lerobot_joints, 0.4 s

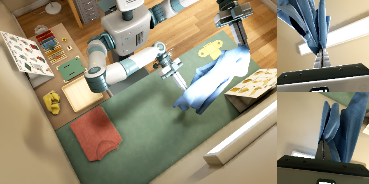R joints 127 22 -96 122 54 -86 -91, 642 -9 547, 93 10 -36, -16 97 -17, 2. L joints 147 36 -97 88 -94 65 38, 680 165 830, 92 -21 -32, 28 95 16, 3. Torso joints 727. Base. Camera 794 -418 1452, -29 20 -94, 55 83 1
{"right_j1.pos": 126.9, "right_j2.pos": 22.1, "right_j3.pos": -96.3, "right_j4.pos": 122.3, "right_j5.pos": 53.9, "right_j6.pos": -85.6, "right_j7.pos": -90.6, "right_grip.pos": 2, "left_j1.pos": 146.7, "left_j2.pos": 35.8, "left_j3.pos": -97.1, "left_j4.pos": 88.1, "left_j5.pos": -93.5, "left_j6.pos": 64.6, "left_j7.pos": 37.5, "left_grip.pos": 2, "t1.pos": 727.3, "forward.pos": 0.0, "left.pos": 0.0, "turn_left.pos": 0.0}

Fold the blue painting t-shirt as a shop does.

{"right_j1.pos": 130.8, "right_j2.pos": 29.1, "right_j3.pos": -95.8, "right_j4.pos": 121.6, "right_j5.pos": 58.9, "right_j6.pos": -80.8, "right_j7.pos": -104.5, "right_grip.pos": 3, "left_j1.pos": 146.5, "left_j2.pos": 39.8, "left_j3.pos": -97.4, "left_j4.pos": 90.3, "left_j5.pos": -92.5, "left_j6.pos": 65.8, "left_j7.pos": 29.6, "left_grip.pos": 4, "t1.pos": 727.4, "forward.pos": 0.0, "left.pos": 0.0, "turn_left.pos": 0.0}
